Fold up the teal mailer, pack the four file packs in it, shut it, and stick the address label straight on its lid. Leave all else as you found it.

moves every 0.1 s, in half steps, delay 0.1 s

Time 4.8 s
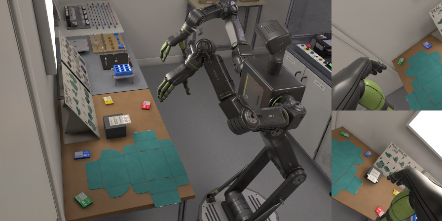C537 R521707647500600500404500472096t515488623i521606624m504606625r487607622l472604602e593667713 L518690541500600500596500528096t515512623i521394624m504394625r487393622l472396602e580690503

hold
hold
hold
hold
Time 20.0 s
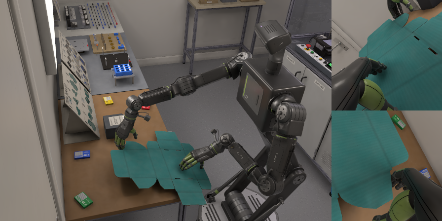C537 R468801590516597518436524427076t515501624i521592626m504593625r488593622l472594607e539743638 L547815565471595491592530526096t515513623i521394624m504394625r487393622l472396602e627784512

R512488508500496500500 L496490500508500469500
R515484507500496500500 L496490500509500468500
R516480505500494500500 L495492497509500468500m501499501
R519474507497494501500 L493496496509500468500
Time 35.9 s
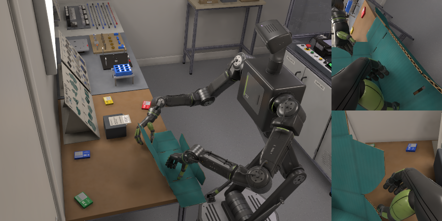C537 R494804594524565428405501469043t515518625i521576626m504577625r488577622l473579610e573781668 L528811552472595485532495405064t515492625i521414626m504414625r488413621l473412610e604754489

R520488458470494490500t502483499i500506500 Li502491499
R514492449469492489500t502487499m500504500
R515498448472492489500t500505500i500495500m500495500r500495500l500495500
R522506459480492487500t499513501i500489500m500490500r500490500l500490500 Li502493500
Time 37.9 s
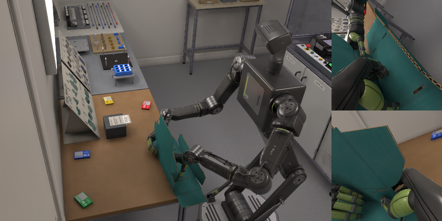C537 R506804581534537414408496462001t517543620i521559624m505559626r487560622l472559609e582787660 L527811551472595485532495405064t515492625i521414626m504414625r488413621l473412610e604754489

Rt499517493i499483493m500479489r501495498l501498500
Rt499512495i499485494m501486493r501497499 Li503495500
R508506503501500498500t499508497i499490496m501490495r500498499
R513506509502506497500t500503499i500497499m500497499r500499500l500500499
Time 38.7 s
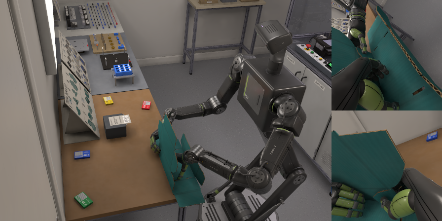C537 R511804584530540413407493465010t516540620i521564625m503565627r487564623l472562610e588789664 L528811552472595486532495405064t515492625i522412625m504414625r488413621l476414610e604754489

R517510506507494514500t500493501i500503499m500504498r500506499l500507499 Li501497500l496496499
R513512501506496516500t499477503i500518500m501518498r500517499l500520500 Li500497500l495495498
R512514500505496518500t499487503i500509500m501508497r501509499l501514500 Ll494495498
R503516499503492521500t499480503i500517500m502516497r500514499l500516499 Li500498501l495495498
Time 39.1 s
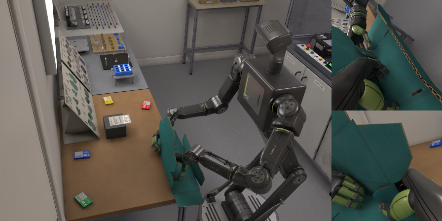C537 R513806585527547416410482461040t515524623i521580625m503578625r487576622l472577610e591789665 L528811552472595486532495405065t515492625i522411624m504414625r488413621l473413610e604754489

R495518497501488524500t500490501m501504499r500504500l501506500 Li499499501l499500500
R495518497498492525500t500480501i500521499m500514501r500515500l500514498 Ll499499499
R499514497493498522500t500493500i500501500m500501501r500504500l500504500e507502493 Li499499502l500497499
R501510498494500517500t500486500i500507500m500511501r500512500l500510497e506502499 Li500500502l500497499
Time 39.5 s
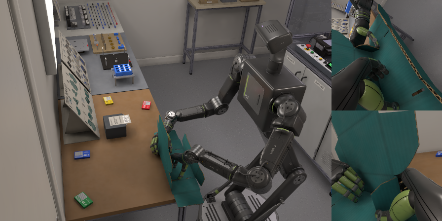C537 R513809585523549416417465457069t516508625i521597625m504588625r488588622l472590609e590789663 L528811552473595486532495405064t515492625i521412625m504414625r488413621l472415610e604754489

R500510500495500516500i500500501m500505500r500506500l500503500e504502500 Ll500497499
R500514500492500516500t497484499i500509500m500510500r500510500l500506498e506502499 Li500500501l500498499
R504520498491500518500t494484499i500504500m500504500r500504500l500503499e508502495
R505526496491502521500t491478497i500507499m500507500r500507500l500507497e511504483
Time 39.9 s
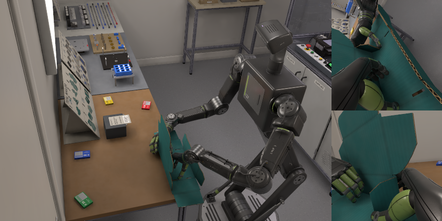C537 R512809586517545413422453460077t524507626i521601625m504596625r487597622l473594607e590789663 L528811552472595486532495405064t515492625i521413626m504414625r488413621l473415610e604754489

R507530493493502522500t487476495i500505499 Ll499497499
R508528491496500514500t483473493 Li500499500l499498499
Rt480471492m500501500r500501500
R509528489t478470491i501499500
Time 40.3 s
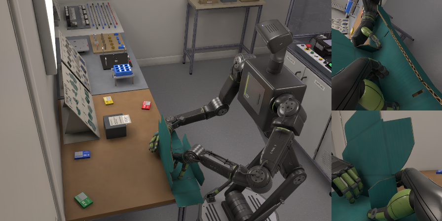C537 R511810586513542410426444463083t530506626i521606624m504601625r487601622l473600605e590789660 L528811552472595485532495405064t515492625i521413626m504414625r488413621l473416611e604754489

Rt475470490i501498500 Ll500497499
Rt473470490 L499520487t500496500i500504500m500505500r500505500l499498499
Rt473470490i501500500 L505482489489502502500l499498499
Rt470471489 L511440490491504506500t500495500i500504500m500505500r500505500l499497498
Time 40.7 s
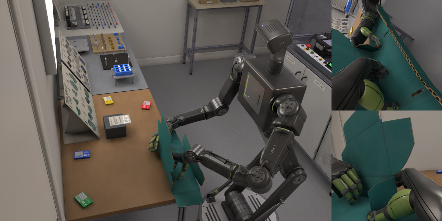C537 R511809586513541410425445464083t530503626i521601626m504601625r487601622l473600605e590790660 L529810551472594483531492405059t515490625i521415626m504417625r488416621l474418611e605753488

Rt468470487 L511424490504494498500t500496500i500504500m500504500r500504500
Rt464470486 L512444482513484487500t500496500i500505500l499496498
Rt464469485i500503499 L511464479518478483500l499497498
Rt463468483 L510474478522476481500t500496500i500501500m500502500r500502500l499492498
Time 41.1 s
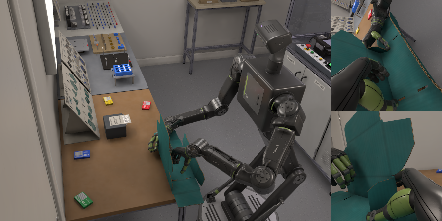C537 R511809586514541410425445464084t530502626i521601626m504601625r487601622l473600605e590789660 L531797548479597488539498408050t515485625i521420626m504421625r488420621l474417611e607748484

Rt463467482 L510480478522476481500t501487498i500505499m500505499
Rt469476490i501504499r500497500l500499501 L510480478520478480500t500498500i500502500m500501500l499503499
Rt482493498i501500500m500499500r500496500l500498501 L510478478519478481500t500502500l499509500
Rt486502500i500496501m500497500 L511476476519478481500m500499500r500501500l499508500
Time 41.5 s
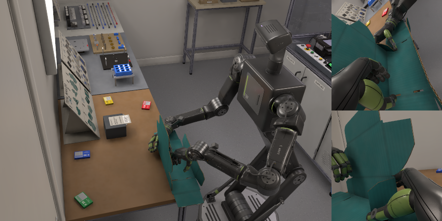C537 R511809586514541410424446464083t530504627i521604625m504601625r487599622l473599605e590790660 L534793544494600502555505417043t515480624i521423625m504423625r488422622l473418610e611747481

Rt486509500i500491502m500495500 L511478476520478480500
Rt485503500i500493502m500497500 L511480476519478481500i500501500
Rt484499500i500496501m500498500r500498500l500498501 L512480474519476481500e521488485
Rt486493499m500498500r500496500l500497501 L512480474522476481500t500499500r500501500l500501500e521486485
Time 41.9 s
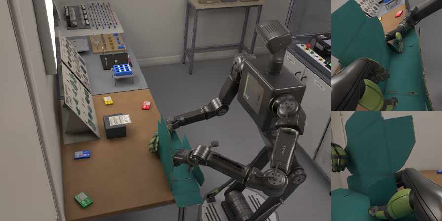C537 R511810585512543410426444463069t530513626i521598627m504597625r487597622l473598606e590790660 L537788539507598517570508429045t515483624i521423626m504423625r488422622l472421610e615744478

Rt486490499i500499500m500499500 L509482475522478481500
Rr500497500l500498501 L506486475519478481500i500501500
Rt486489499i501501499 L497504475516474486500m500501500
Rt486488499 L487522472515470491500m500499500
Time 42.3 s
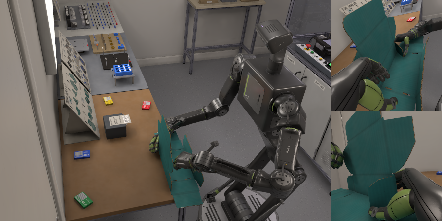C537 R511810585511542410427443464069t530512626i520597626m504596625r488593622l473595607e590790659 L539786534514593534583508444044t515483624i521424626m504423625r488423622l472421610e620743476

Ri501502499 L485528471514468493500m500501500
Rt486487500 L485528471513468494500i500501500m500499500r500501500
Rm500501500 L486528474513468494500m500502500
Rt486487499 L485528471513468494500m500499500l500501500
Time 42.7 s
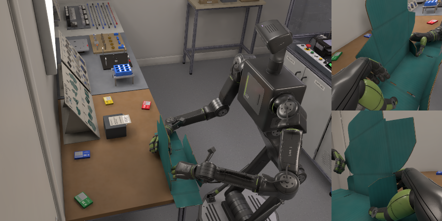C537 R511810585511542410426443464070t529512626i521599625m504596625r488593622l473594607e590790659 L536792529509588547594508467044t515482624i521425626m504423625r488424622l472421610e625745476

Rt486487499 L485528471513468494500t500495499i500503499m500501500
L484528473513468494500t500499500i500501500
L485528471513468494500t500496500i500502500
L485528471514468493500t500501500i500499500m500499500r500501500
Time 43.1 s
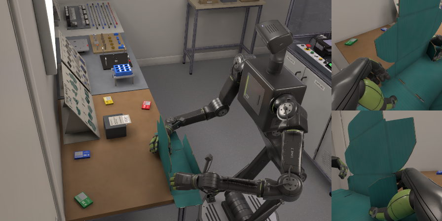C537 R511810585512542410426443464071t529512625i521599625m504596625r488593622l473594607e590790659 L533797523500582557599506491040t515480624i521427625m504424625r488424622l472422610e629748476

L486530470514468493500t500501500m500501500
L483530470513468494500l500501500
L469524470515470495500e492508505
L454518472515474495500
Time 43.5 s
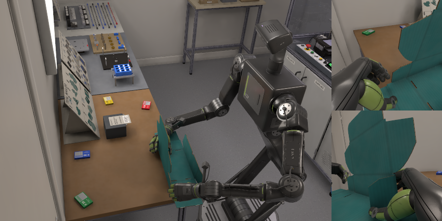C537 R511810585511542410426443464071t529512625i521599625m504596625r488593622l473594607e590790659 L528803517489575565599501516041t515481624i521426625m504425625r488425622l472423610e629750477

L429504478511484498500
L413492491509494501500
L428496534
L459506571502500501500
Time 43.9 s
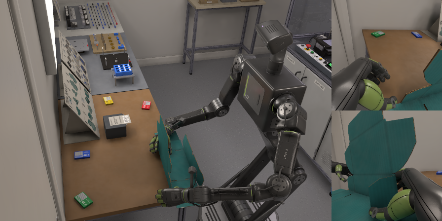C537 R511810585512542410426443464071t529512625i521599625m504596625r488593622l473594607e590790659 L513803517485570569597499523041t515481624i521426625m504425625r488425622l472423610e617754483

L513518565
L557526544503500499500t500503500i500497500m500498500r500498500l500497500e542498482
L559526534511500502500
L539518535521502504500t500509500i500494500m500494500r500494500l500494500
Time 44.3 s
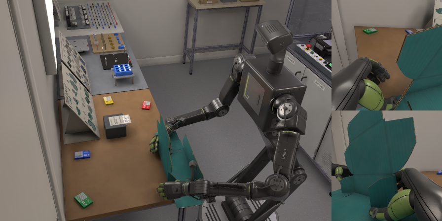C537 R511810585512542410426443464071t529512625i521599625m504596625r488593622l473594607e590790659 L520807528484568572597499523042t515481624i521424625m504424625r488423622l472421610e622756482

L516508541527504506500t500511500i500494500m500494500r500494500l500494500
L501500546531508508500t500511500
L492498549532510506500t500508500
L485496550531508503500t501496500i500506500m500506500r500506500l499505500
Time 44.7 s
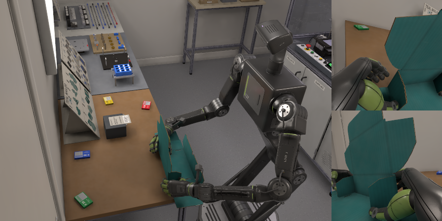C537 R511810585512542410426443464071t529512625i521599625m504596625r488593622l473594607e590790659 L522807538485549586598500518059t514492624i521418625m504418625r488418622l473415610e625766489

L482494539525506497500t501496500i500501500m500501500r500506500l499507500
L484492525518504495500t502486500i500505500m500502500
L484492514508502503500t502473496i500511499m500504499r500503500l499504500
L486494507501502513500t502477497i500511499
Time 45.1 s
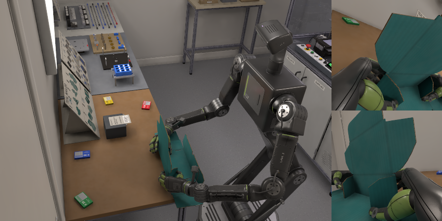C537 R511810585512542410426443464071t529512625i521599625m504596625r488593622l473594607e590790659 L519805544488537592599498514043t515480624i521424625m504421625r488424622l472422610e621771495

L492498505500500512500t501487498i500507499m500506500r500505500l500505500
Lt500499500i500502500m500505500r500507500l500507500
L496500500t500504502r500507500l500507500
Lt500502501m500503500r500505500l500505500
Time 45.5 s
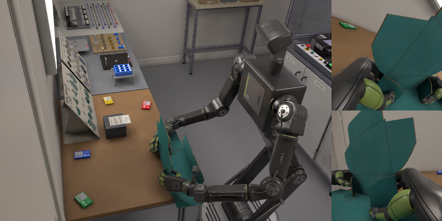C537 R511810585512542410426443464071t528512625i521599625m504596625r488593622l473594607e590790659 L519804545486537592599503514025t516470623i521432624m504428624r488431622l472429610e622773497

Li500501500r500503500l500503500
Lt500498500i500502500m500502500r500502500l500503500
Lr500502500
Lt500498500m500502500
Lt500497499i500501500r500502500l500502500
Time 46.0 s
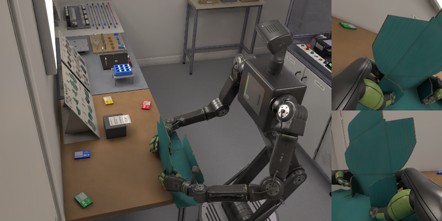C537 R511810585512542410426443464071t528512625i521599625m504596625r488593622l473594607e590790659 L519804545486537592599503514024t515471623i521434624m504431624r488434622l472433610e622773497

Li500502500m500502500
hold
Lt500498500r500501500
Lt500496500i500502500
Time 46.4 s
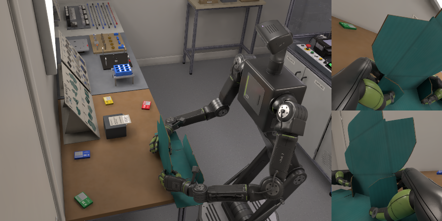C537 R511810585512542410426443464071t528512625i521599625m504596625r488593622l473594607e590790659 L519804545486537592599503514021t515470623i521434625m504433624r488436622l472434610e622773497

Lt500495499m500501500l500501500
Lt500493498i500504499m500502500r499502500
Lt500493498i500505499m500503500l500502500
Lt501493499i500506499
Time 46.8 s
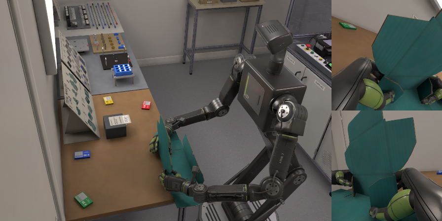C537 R511810585512542410426443464071t528512625i521599625m504596625r488593622l473594607e590790659 L518804545486537592599503514017t515467622i521435625m504434624r487437622l472435610e622773497

Lt501493499i500507499m500502500r500502500
Lt501493498i500508498m500503499l500502500
Lt501492498i500509498m500504500r500503500l500502500
Lt500492497i500510497m500504499r500503500l500503500
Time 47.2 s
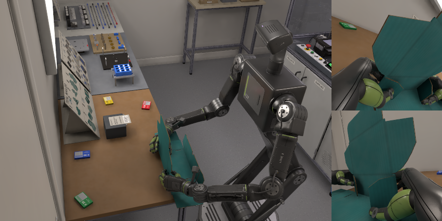C537 R511810585512542410426443464071t529512625i521599625m504596625r488593622l473594607e590790659 L518804545486537592599503514009t516462622i521438625m504437624r487439622l472437610e622773497

L500502500t500495499i500507498m500502500l500501500
Rt486490499i500497500m500497500r500497500l500497501 L507504497501500491500t500501500i500501500m500499500r500499500l500499500
L513504491501500484500t500503501i500498500m500498500
Rt489481499i500501500m500503500r500507500l499506497 L519504481492500490500t500505501i500496500m500497500r500497500l500496500
